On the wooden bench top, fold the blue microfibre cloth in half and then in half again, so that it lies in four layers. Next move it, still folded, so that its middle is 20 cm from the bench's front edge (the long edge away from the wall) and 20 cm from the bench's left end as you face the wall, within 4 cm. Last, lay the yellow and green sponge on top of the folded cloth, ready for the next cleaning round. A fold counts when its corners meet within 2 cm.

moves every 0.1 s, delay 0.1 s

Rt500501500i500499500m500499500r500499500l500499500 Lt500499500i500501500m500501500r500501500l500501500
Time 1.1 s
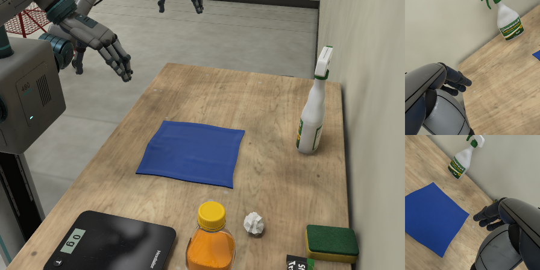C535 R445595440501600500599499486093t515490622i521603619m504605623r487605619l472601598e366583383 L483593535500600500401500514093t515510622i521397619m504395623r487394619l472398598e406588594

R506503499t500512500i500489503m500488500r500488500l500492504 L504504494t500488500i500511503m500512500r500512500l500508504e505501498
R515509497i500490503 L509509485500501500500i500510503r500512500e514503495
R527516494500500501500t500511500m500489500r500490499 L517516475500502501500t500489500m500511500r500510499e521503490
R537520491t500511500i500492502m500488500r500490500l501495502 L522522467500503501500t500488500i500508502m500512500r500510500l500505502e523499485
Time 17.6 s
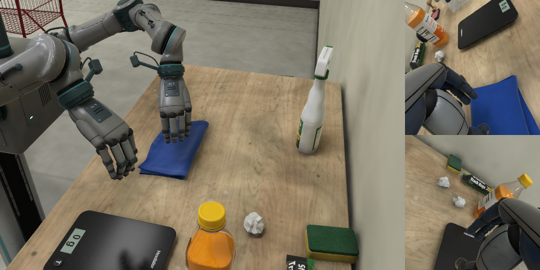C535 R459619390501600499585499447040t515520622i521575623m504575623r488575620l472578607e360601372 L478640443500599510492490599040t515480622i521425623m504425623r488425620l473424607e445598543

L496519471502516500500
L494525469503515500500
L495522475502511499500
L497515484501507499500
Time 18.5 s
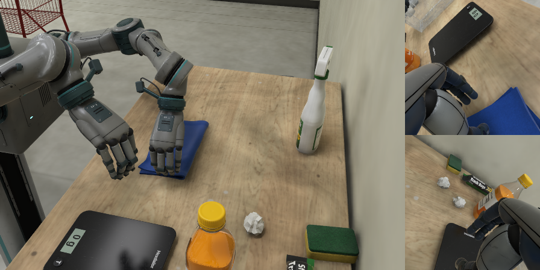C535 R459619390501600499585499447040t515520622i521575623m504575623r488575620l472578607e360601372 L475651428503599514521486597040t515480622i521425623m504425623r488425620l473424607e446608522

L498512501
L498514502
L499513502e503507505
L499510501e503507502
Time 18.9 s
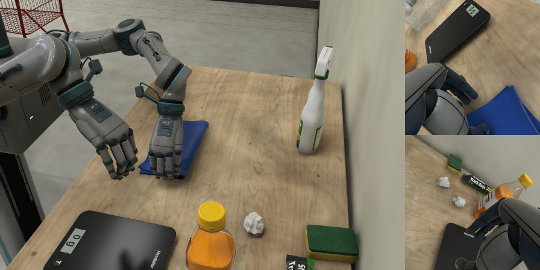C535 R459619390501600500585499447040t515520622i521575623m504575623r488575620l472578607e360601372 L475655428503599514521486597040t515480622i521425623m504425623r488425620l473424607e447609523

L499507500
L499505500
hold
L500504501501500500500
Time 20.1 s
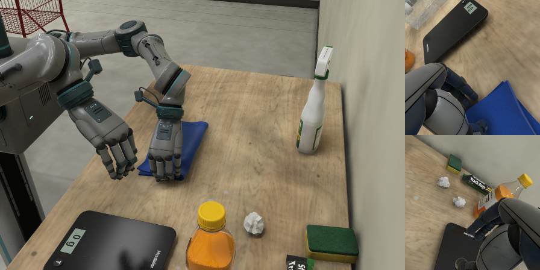C535 R458619390501600500585499447040t515520622i521575623m504575623r488575620l472578607e360601372 L474658428503599513520487597029t515474622i520428623m504432623r488435620l472438608e448611524

Lt500495500i500508500m500504501r500506500l500507499
Lt500495500i500509499m500504500r500506500
Lt500494500i500509499m500505500r500506500l500502500
Lt500494500i500506499m500505500r500506500l500504499
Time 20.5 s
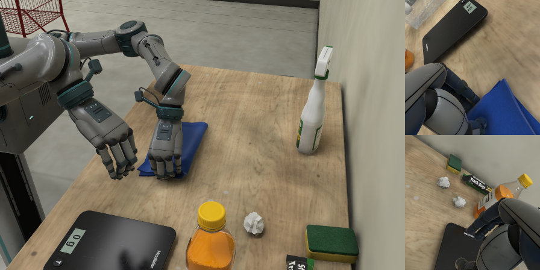C535 R458619390501600500585499447040t515520622i521575623m504575623r488575620l472578607e360601372 L474658428503599513520487597019t515471622i521436623m504437623r488443620l472446607e448611524

Lt500493499m500504500r500506499
Lt500497499i500504499m500505500r500507499
Li500505499m500505500
Lm500505500
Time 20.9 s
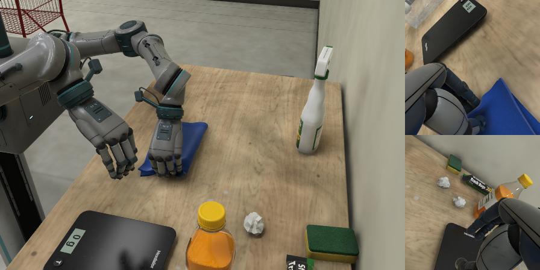C535 R458619390501600500585499447040t515520622i521575623m504575623r488575620l472578607e360601372 L474658428503599514520486597011t515468623i521442622m504444623r487451619l472450606e448611524

Lm500505500
Li500504499m500505500
Li500505499m500506500
hold
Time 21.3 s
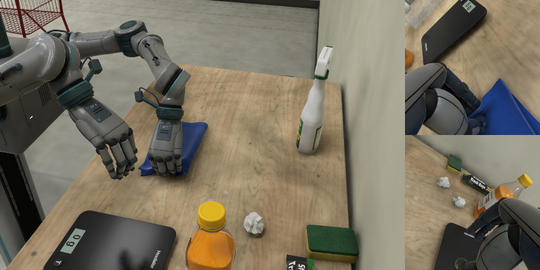C535 R458619390501600500585499447040t515520622i521575623m504575623r488575620l472578607e360601372 L474658428503599514520486597007t515469622i521446621m504449624r488452619l472450606e448611524

Li500505498
Lt500494499i500501500
Lt501488497i499503499m501504498
Lt502483495i499506498m501506497
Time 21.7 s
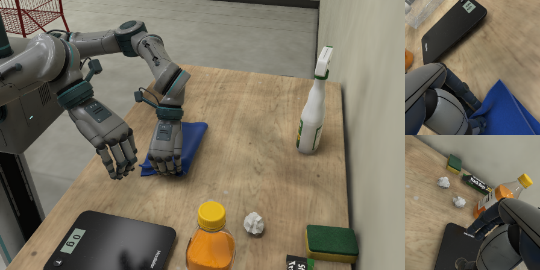C535 R458619390501600500585499447040t515520622i521575623m504575623r488575620l472578607e360601372 L474658428503599514520486597006t515470623i521447620m503450624r488453619l472450606e448611524

Lt502480493i499508497m501507496
L500501500
L501492502i500508497
L501481506
L502475512495500502500
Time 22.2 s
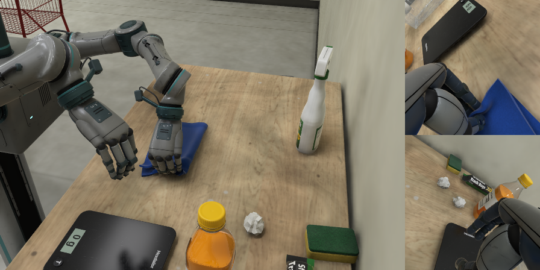C535 R459619390501600500585499447040t515520622i521575623m504575623r488575620l472578607e360601372 L474657429503599514520486597002t515466622i521448620m504451624r488453619l472450606e448610524

L503476516490500502500t502482494
L503486512493500502500
hold
L500500499500500500500
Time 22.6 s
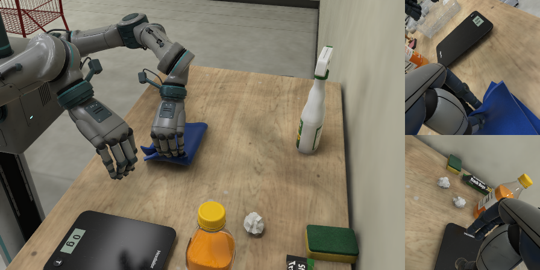C535 R459619390501600499585499447040t515520622i521575623m504575623r488575620l472578607e360601372 L475648434501600504520495598001t515465622i522448620m504450624r488453619l472450606e448608533

hold
hold
hold
hold
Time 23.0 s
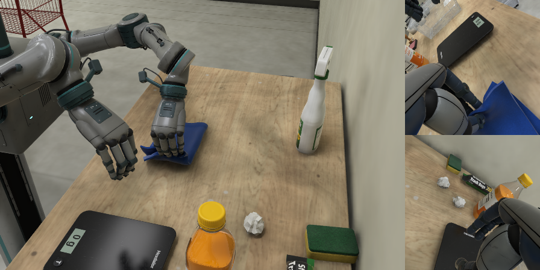C535 R459619390501600500585499447040t515520622i521575623m504575623r488575620l472578607e360601372 L475648434501600504520495598001t515465622i522448620m504450624r488453619l472450606e448608533

L503496510498500501500
L507492523495500502500e503506526
L510489533492500502500e503510537
L510489538491500502500e500510542
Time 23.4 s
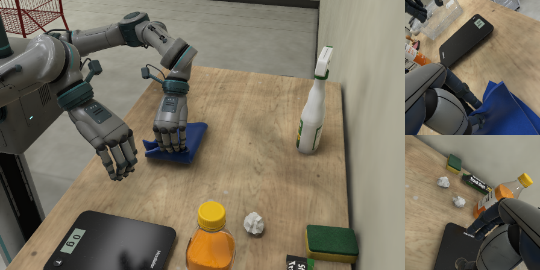C535 R458619389501600500585499447040t515520622i521575623m504575623r488575620l472578607e360601372 L477646438500600501520499598001t515465622i522448620m504450624r488453619l472450606e449609538

L510492540491500502500e498511542
L510497539491500502500e496514540
L510502540491500503500e494516538
L510508539490500503500e492519536
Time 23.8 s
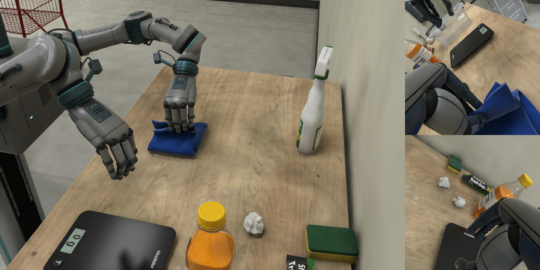C535 R459619390501600500585499447040t515520622i521575623m504575623r488575620l472578607e360601372 L481642454498599487520514597001t515465622i522447621m504450624r488453619l472450606e448614557

L510516536489500503500e489525536
L508521531488501503500
L505521521490501503500i498510496
L503518510493500502500
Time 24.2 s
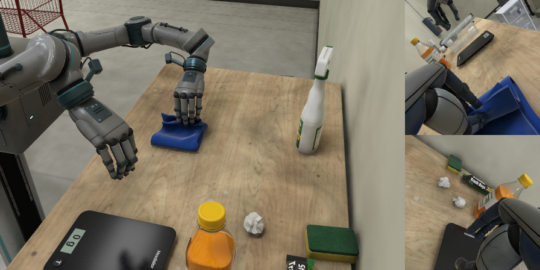C535 R459619390501600500585499447040t515520622i521575623m504575623r488575620l472578607e360601372 L486649471493595468519532593001t515464622i522447621m504449624r488453619l472450606e443626574

L501511503496500501500
hold
hold
hold
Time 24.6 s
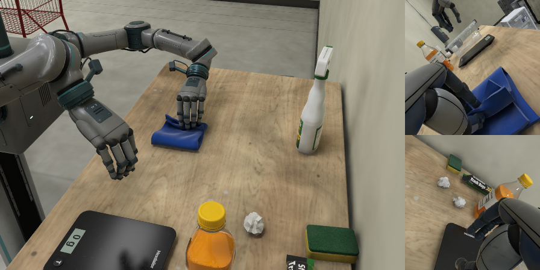C535 R459619390501600500585499447040t515520622i521575623m504575623r488575620l472578607e360601372 L486653472492593463519538591001t515464622i521447621m503449624r488453619l472450606e442629576

L500500501
Lt502490496i500504499m501502498r499494501l499496501
L500499501t501504499i500490502m500487500r499485502l498484502
Lt500517500i500481502m500476499r499472501l499476501
L501499501t500520501i500477502m500477499r500474500l501477500
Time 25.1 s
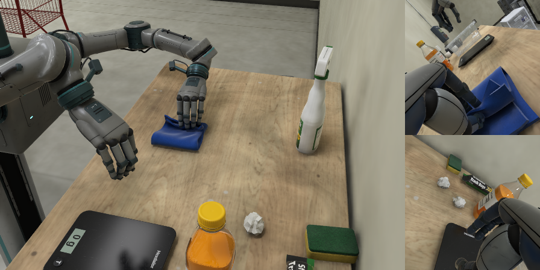C535 R459619390501600500585499447040t515520622i521575623m504575623r488575620l472578607e360601372 L486653473492593463519537591004t515464621i521444621m504446624r487446620l471444607e442629576

L501498502i500483501m500487499r501485499l502487499
L501492506t500506500i500493499m500494499r501495499l502494499
L502486510l501497499
L502480510504499499500
